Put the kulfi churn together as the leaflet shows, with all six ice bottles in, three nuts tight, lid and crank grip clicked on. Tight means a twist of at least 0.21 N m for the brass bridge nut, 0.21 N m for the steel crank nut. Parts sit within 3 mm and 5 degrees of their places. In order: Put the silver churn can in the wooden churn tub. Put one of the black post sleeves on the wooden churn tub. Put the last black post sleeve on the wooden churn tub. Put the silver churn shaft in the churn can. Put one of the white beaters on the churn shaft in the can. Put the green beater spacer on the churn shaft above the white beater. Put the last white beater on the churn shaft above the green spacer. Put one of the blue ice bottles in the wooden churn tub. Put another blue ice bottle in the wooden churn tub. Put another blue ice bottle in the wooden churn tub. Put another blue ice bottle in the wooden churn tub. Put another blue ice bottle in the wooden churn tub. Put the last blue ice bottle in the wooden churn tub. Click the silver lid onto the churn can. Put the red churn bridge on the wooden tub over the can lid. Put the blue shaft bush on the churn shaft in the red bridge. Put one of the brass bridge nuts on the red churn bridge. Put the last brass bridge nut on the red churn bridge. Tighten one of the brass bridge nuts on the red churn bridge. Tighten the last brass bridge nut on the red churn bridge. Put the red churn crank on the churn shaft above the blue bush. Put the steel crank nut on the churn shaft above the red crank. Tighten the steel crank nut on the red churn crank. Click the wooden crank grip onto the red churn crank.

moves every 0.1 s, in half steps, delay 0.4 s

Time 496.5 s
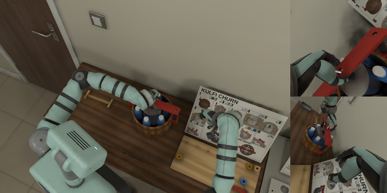C560 R556766372499600499459500591040t512513605i517565605m503565605e551750286 L497788410491599505459501409034t512485604i517438605m504438606e418734409

L496506499
L498494499
hold
hold
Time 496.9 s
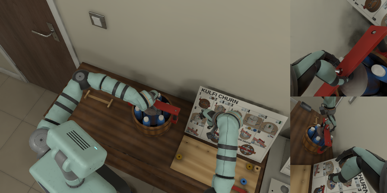C560 R556766372499600499459500591040t512513605i517565605m503565605e551750286 L497790411491599505459501409034t512485604i517438605m504438606e418735409

hold
hold
hold
hold
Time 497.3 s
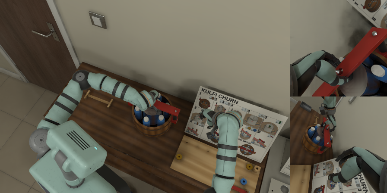C560 R556766372499600499459500591040t512513605i517565605m503565605e551750286 L497790411491599505459501409034t513485605i518439605m503438605e418735409

L496500499
L496504499499500498500
L496502499
hold
hold
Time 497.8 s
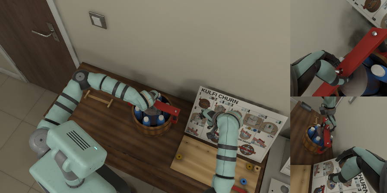C560 R556766372499600499459500591040t512513605i517565605m503565605e551750286 L497790410491599505459501409034t513485605i518439605m503438605e418735409

hold
hold
L496494499
L494494500
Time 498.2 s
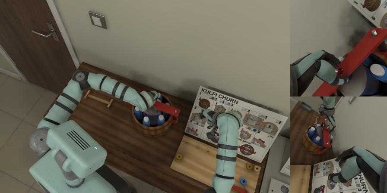C560 R556766372499600499459500591040t512513605i517565605m503565605e551750286 L497791410492600505459501409034t513485605i518439605m503438605e418736410

L494494500
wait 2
R503502489500508500500t501497500i500504500m500504500 L494496500t501483496i500510497m501506498
R513510480500516500500t501493500i500507500m500507500 Lt500496500i500502500m500501500
R521520473500524500500i500507500 L494494500t500501500i500499500m500499500
R525528472500530500500 L496490499t500502500i500499500m499499500
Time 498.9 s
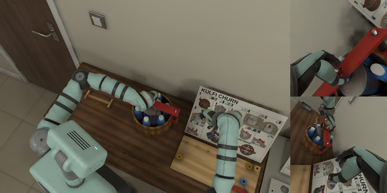C560 R556766372499600499459500591040t512513605i517565605m503565605e551750286 L497791411492600505459501409034t513485605i518438605m503438605e418735410

R527532471499534498500t500498500 L496468501t500502500i500499500m500498500
R526532469500534500500 L494442502t500502500i500498500m500498500
R528532467500534500500 L488426501500506500500t500506500i500494500m500494500
R528534467500536500500 L478426504500512500500t499510500i500489500m500489500
